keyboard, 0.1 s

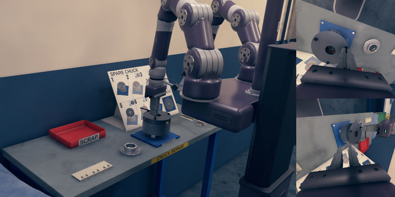R 193 424 1482, -47 71 -52, -47 -71 -53, 22. L 61 474 1298, 0 100 0, -58 0 -82, 4. Base. Camera 616, 2 30 95, 100 -7 0

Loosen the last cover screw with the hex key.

L> q4 x4
